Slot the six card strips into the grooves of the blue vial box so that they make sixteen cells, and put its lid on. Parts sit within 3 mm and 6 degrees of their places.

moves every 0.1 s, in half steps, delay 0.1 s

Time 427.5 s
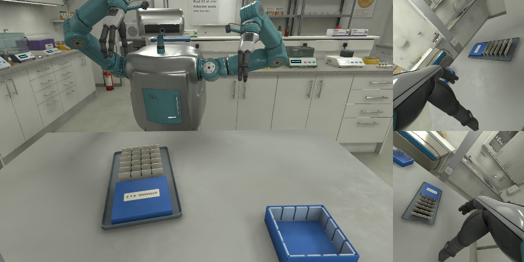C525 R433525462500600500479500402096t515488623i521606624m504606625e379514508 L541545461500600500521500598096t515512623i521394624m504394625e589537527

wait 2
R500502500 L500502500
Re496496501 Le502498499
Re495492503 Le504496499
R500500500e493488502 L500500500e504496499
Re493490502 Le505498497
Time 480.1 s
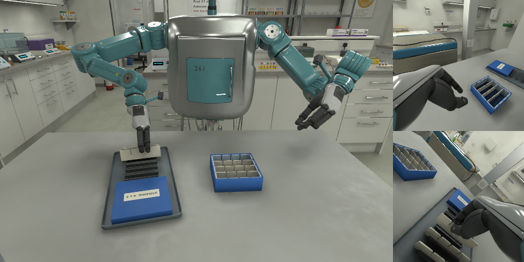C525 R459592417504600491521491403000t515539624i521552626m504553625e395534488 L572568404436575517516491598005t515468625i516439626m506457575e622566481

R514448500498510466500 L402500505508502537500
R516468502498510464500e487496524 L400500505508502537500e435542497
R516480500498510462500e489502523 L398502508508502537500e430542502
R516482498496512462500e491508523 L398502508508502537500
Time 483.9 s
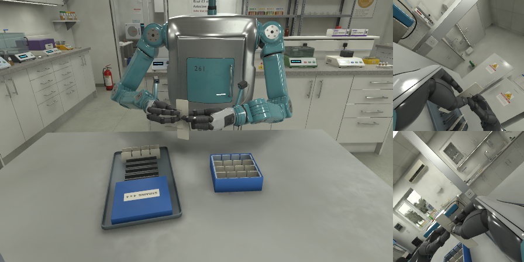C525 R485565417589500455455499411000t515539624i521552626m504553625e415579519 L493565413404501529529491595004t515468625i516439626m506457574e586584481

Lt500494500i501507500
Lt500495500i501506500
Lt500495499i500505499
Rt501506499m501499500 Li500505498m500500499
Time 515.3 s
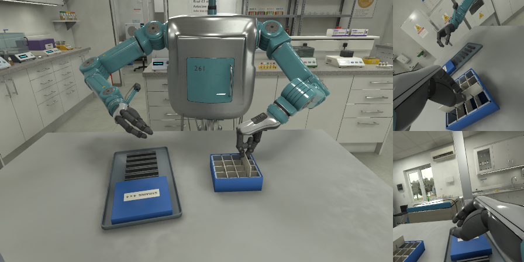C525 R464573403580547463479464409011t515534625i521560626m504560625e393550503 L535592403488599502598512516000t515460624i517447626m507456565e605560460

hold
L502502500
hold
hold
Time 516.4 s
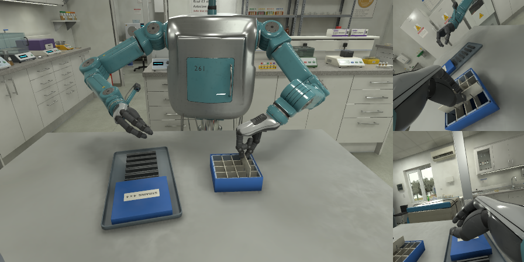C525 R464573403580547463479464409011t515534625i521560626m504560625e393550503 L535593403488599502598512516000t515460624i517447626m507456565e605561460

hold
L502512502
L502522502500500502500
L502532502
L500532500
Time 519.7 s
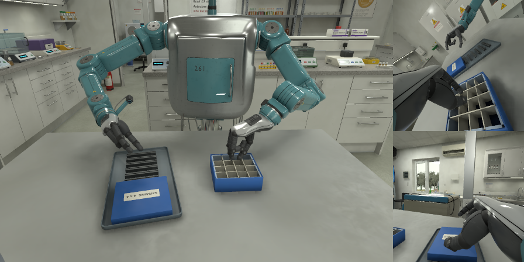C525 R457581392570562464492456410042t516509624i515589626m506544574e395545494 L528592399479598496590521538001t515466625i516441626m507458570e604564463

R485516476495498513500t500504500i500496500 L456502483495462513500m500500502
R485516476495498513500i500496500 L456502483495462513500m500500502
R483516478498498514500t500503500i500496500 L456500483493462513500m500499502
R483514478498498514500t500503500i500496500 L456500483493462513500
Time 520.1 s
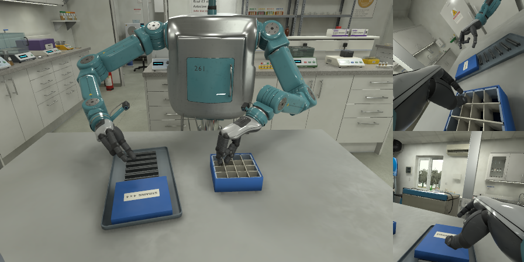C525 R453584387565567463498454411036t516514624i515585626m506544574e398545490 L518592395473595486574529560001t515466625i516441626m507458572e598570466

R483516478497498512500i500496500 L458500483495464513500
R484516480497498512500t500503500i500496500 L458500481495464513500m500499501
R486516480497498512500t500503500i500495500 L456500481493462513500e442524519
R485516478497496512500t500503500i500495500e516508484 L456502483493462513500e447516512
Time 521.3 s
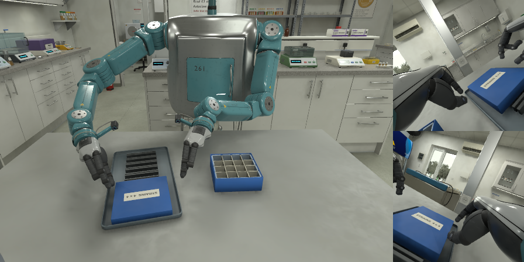C525 R443595373547580462516450415016t515524624i515567626m506544574e408547478 L490595382473584453498548588002t515466625i516441626m507457574e562577472

R493512489499500506500t500504500i500493500 L466520488495472509500e444472488
Rt500504500i501493500 L481512494497484506500e467482494
R500502498t500505500i501494500 L494504497e488492497
Rt500505500 Le498498498
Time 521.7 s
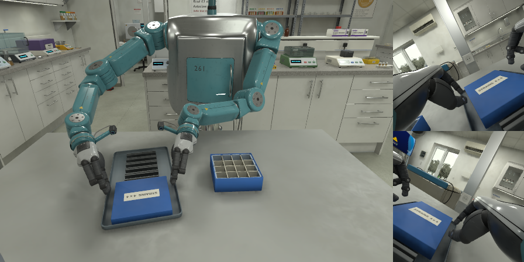C525 R442597371544581462518450415008t515528624i516559626m506544574e411548476 L484598380476581447482550585002t515466625i516441626m507457574e551572470

Rt500505500
Rt500505500
R500502500t500505500 L500502502t500497500i500503500
R500514502t500503499i500496498 L502514502t501495499i501506499e505498493
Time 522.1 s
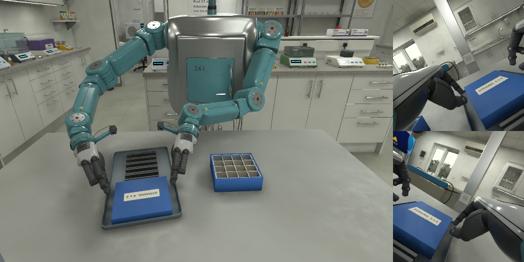C525 R442598371544581461518450415001t515534624i516557626m506544574e411548476 L484598380476581447482550585002t515466625i516441626m507457574e551572470

R500528502t500502500i500499500 L502526500t500497500i500503500e509494489
R500532502 L502532500t500499500e506492485
R502530502 L498532500e503492488
R504520502i500501500 L496522500e497490488
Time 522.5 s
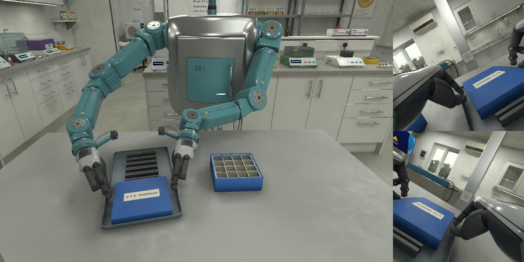C525 R442603372544581462518450415000t515537624i516556626m506544574e414551476 L485603380476581447482550585000t515462624i516444626m507457574e552571468

R508512501 L492512499e493490491
R512504503 L488504497e487486491
R514502502 L486504498e485486492
R508502501 L490502499
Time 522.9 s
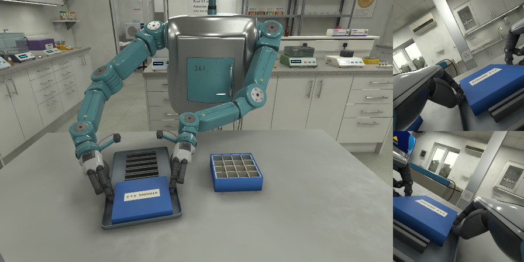C525 R444605372544581461518450415000t515538624i516556626m506544574e415553476 L483605379476581447482550585000t515461624i516444626m507457574e551568466

R508502501 L492502501500500500500t500503501
Lt500504501i500500499
hold
R508500501 L494498501
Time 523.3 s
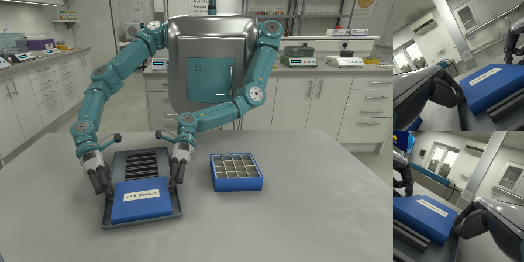C525 R444605372543581461518450415000t515538624i516557626m506544574e415553476 L483605379477581446481550584000t515460624i516443626m507457574e550567465

R508482501 L494482499t501505501e505494489
R508462501 L492462501t501505501e514486480
R509442509i500499499 L493442511t501504501i500501500e523484473
R510436521t501499500 L495436523t501501500e531482470
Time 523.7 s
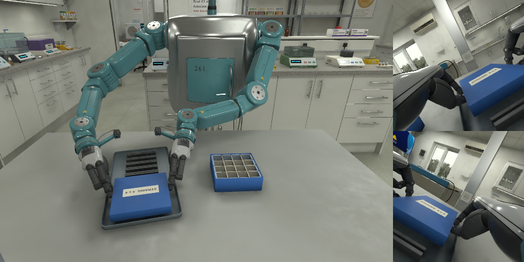C525 R444600372543581461518450415000t515538624i516557626m506544574e412551477 L483601379477581447481550584000t514464624i516443625m507456574e552566463

R511446529 L495446531t501495499i500504499m500500499e529484474
R512462531 L496462533t501490497i501507497m500500497e524486481
R511482523t501500500 L497480523e513492488
R509494511t501505499i500497499m500500499 L495490509t501494498i501504498m500500497
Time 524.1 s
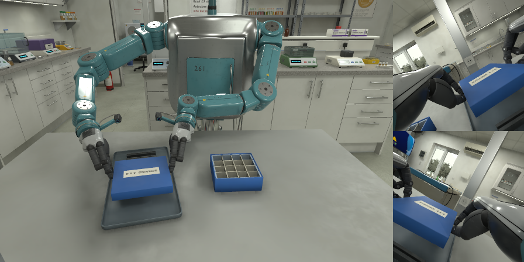C525 R444590378543581461518450415000t514537624i516556625m506544574e403542481 L483591385477581446481550584000t515459623i517447624m507456572e558563458

Rt502509498i501493498m500500497 Li501504499m500500497
Rt502511497i502491497 Lt501494498i501506498m500500497
Rt501508497m500500497 Lt501493498i501507498m500500497 B500501501
Rt501504498i501495498m500500497 Lt501494498m500500497 B500509509
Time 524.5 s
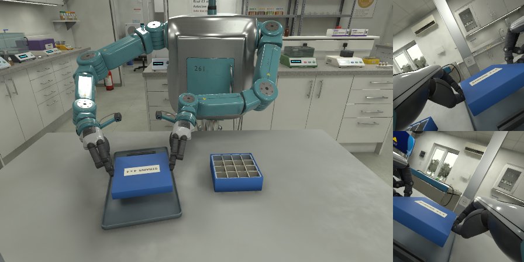C525 R444590378543581461518450415000t515542623i517553624m506544572e401541482 L483591385477581447481550584000t515458623i517447624m507456569e559563458

Rt501502499i501497499m500500497 Lt501495498i501505498m500500497 B501524523
Rt501501500i500498500m500500497 Lt501497499i501504499m500500497 B501539536
Rt501502500m500500497 Lt501498499i500502499m500500497 B502547543
Ri500497499m500500497 Lt501499500m500499498 B502545541
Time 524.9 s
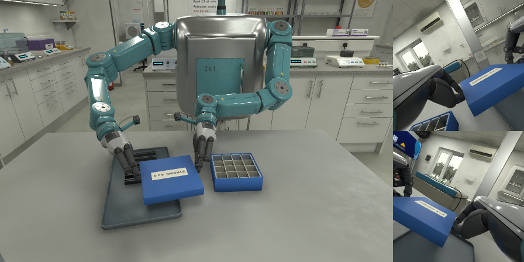C525 R468590371546581465524450417000t515541623i517553624m506544568e414541474 L507591381482582445475550583000t515458623i517447624m507456565e572563459

Rt500501499i500498499m500500497 Li500501500m500499500 B501534532
Rt501500500i500500499m500500499 Lt501499500m500500502 B500517517
Rt501499500i500501500m500500501
Rm500500503 Lt501500500
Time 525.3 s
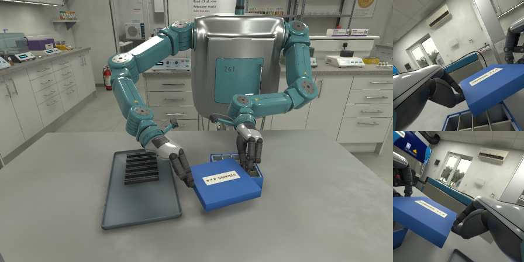C525 R495590366548582468531450419000t515541623i517553624m506544566e436541462 L533591380486581444468550580000t515459623i516446625m507456565e595563463

Rt500502500i500498500 Lt501501500i500501500m500500502
Rt501504499i501496499m501500500 Li500499500
Rt501503499m500500498 Lt501501500m500500503
Rt501501499i500498499 Lt501501501m499501503
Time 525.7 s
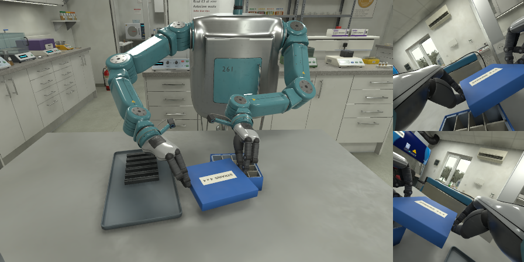C525 R493590367549581468531450419000t515541623i516553625m506544568e435541462 L531591380486581444468550581000t515460623i516446625m507456568e594563463

Rt501500500i500499500
Rt501499500i500501500m500500501 Lt500499500i500502500
Ri500499500m500500502 Lt501499500i500501500
Ri500500501 Lt501500500m500500499
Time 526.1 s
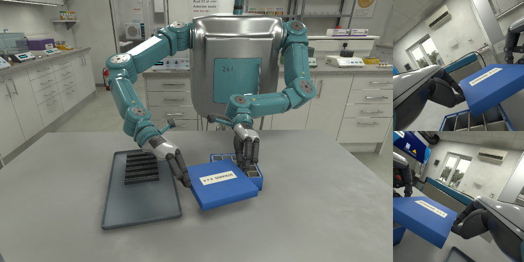C525 R493590367549581468531450419000t515540623i516554625m506544567e435541462 L531591380486581444468550581000t515460624i516446625m506457570e594563463

R512498510500500500500t500501500i500499500m500499502 L498498506500504502500t501501500i500499500
R524496539498506500500 L511496524498510502500m500500501
R537494570498514502500t501500500i500500499 L526496545496518504500t501502500
R548492594496520502500t501499500i500501500m500500501 L540496560496524504500
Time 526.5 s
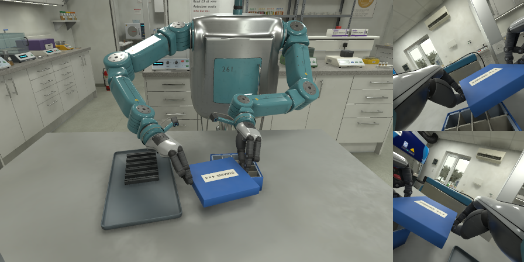C525 R495589371547581465528449418000t515540623i516554625m506543569e433540464 L533591383483581444471550581000t515460624i516445625m506457570e597564463

R554494606496524502500 L545500568496528504500m500500501e611516529
R555502610498524502500m500500502 L547504568494530504500t501500500i500501500e611510533
R552506604498522502500t501502500i501498499m500500501 L545508566496528504500t501498500i501502500e602504538
R546510594498520502500i501497499m500500499 L538512560496524504500t501497499i501503499m500500498e584502538
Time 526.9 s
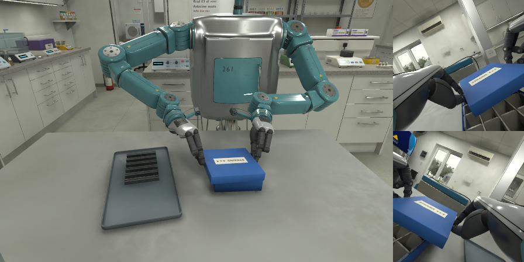C525 R504589392537581455514447416000t515540623i516555625m506543571e426535469 L543591396472579445485553583000t515461624i516445625m506457571e619568469

R537510574498516500500m500500498 L528510547498520504500t500498500i500502499
R524506541m500500497 L513506527t501500500i500501499
Ri500499500 L500500508500506502500t500501500
R506500502500498500500t501500500 Li500499500
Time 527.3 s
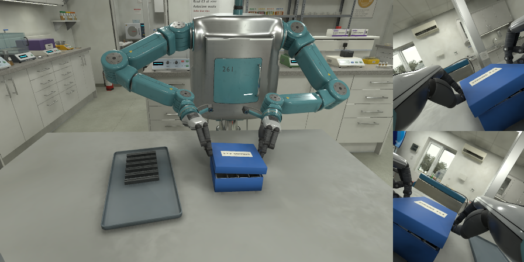C525 R509590403532581450506446416000t515541624i517554625m506544568e427540470 L549593404465578448493554584000t515460624i516446625m506457570e633568475

Rt501499500i500501500m500500501 Li500501500m500500501
R506502502t500498500m500500502 L494498502498502500500t501497499i501503499m500499500
R504508500496500496500m500500503 L492500500494502498500t501494499i501506499m500500497
R504514500494500494500 L490504500494502496500t501495499
R504516500t501503499i501497499m500500501 L492506500i501504499m500500497
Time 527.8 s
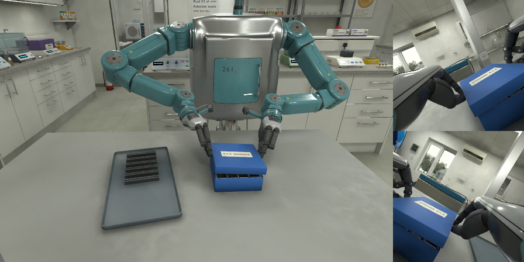C525 R509591403533580449505445417000t515540623i516554625m506544570e427541470 L549594404465577447494555583000t515459623i517447624m506456569e633568476

R504512500498498498500t501506498i501494498m500500497 L492506500498502500500t500499500i500502499m500500497
R502506496t501507498i501493498 L488504497t501500500i500500499m500499499
R500504494500498498500i501493498m500500497 L486502495500502500500t501501500i500499500m500500501
R502506494502498496500i501494498m500500497 L488500495502502498500m500500503
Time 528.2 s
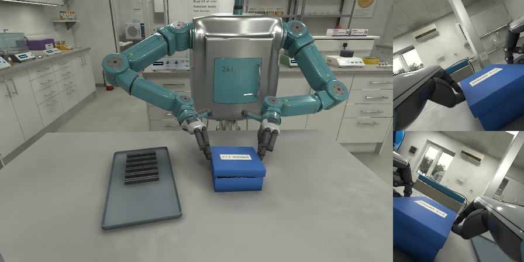C525 R509593403534578448504443418000t515541623i517553624m506544569e428543471 L548595403467577445495556582000t515459624i517447625m506456566e632569476

R504510498506498494500t501504499i501496499m500500497 L490500498504502496500t501502500i500499500m500501503
R506512500508498492500t501502500i500498500m500500497 L490500500506502494500m500500503
R506512500506498492500t501500500i500499500m500501499 L490502502506502494500m500500503
R508514502t501499500i500500499m500500501e506502494 L492506504t500498500i500502500
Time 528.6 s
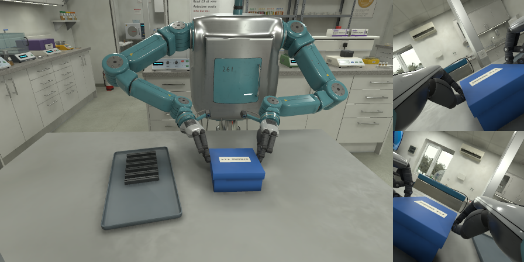C525 R508595402536579451503446416000t515541623i517553625m506544565e427543471 L548596402469579448497554584000t515460623i516446624m506457569e631568474

R510514504i500501500m500500503 L494510504t501494499i501506499m500500499
R510514502t501499500m500500504 L494514504t501493498i501507498m500500497
R510514502 L494512502t501495499i501505498
R508508502t500501500i500499500m500500502 L492506502t501499500i501502499m500500497
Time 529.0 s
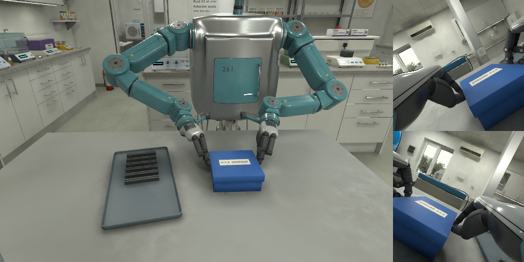C525 R508598402538579451502447415000t515540623i516554625m506544567e428544471 L548598402470581449498553585000t515459623i516447625m506456569e630569474

Lt501500500i500501500m500500497
Rt500500501 Lt501501500i500499500m500500499
Rt501499501i500500499 Lm500500501
R510502496t501498501m500500501 L494498496t501502500i500499500m500500503
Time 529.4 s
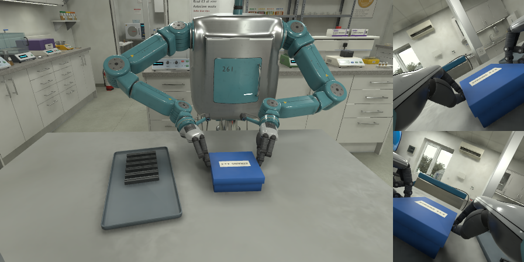C525 R508599402538579451502447415000t515541623i516554625m506544569e428544471 L548599402470581449498553585000t515459624i516447625m506456566e630569475

R519500479i500501500m500500502 L503496480m500500503
R530496459 L514494461m500500503e505482484
R539496442t501500500i500499501 L522496443t501500500e505476478
R545496432i500499500 L527498431t500498500i500502500
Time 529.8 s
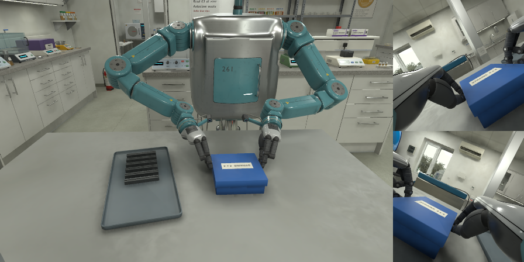C525 R510599398538579452502447415000t515540624i516555625m506544571e431545468 L550599398470581449498553585000t515460623i516446625m506456570e631567473

R545496426t500499500 L529496427m500500499
R545498426i500501500e558500454 L531494427m500500498
R545498426e560496454 L531496427t501500500i500501499
R545498428m500500501 L531496425i500500499
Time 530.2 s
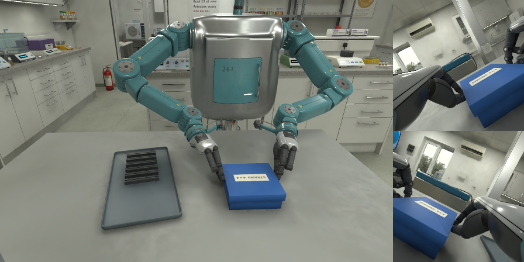C525 R518599383538579452502447415000t515539624i516554625m506544571e441545460 L557599383470581449498553585000t515460624i516446625m506456570e632563469

R543498428t501499500 L529496425t501501500i500499500m500500501
R543498426 L529496425e477474471
R543496426 L529496425m500500502
R541496428m500500501 L527496427
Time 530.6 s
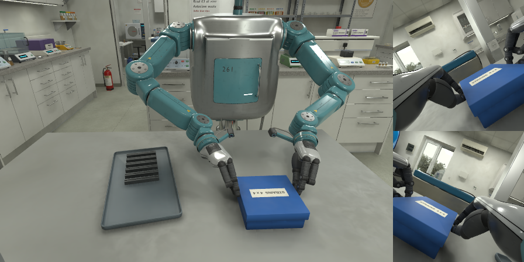C525 R525599367538579452502447415000t515539624i516555625m506544572e454546452 L565599368470581449498552585000t515460623i516446625m506456570e629558464

R539498436 L525498435
R536498445 L520498445
R530500457 L516498459t500501501i500499500m500500501
R523500469 L509498470
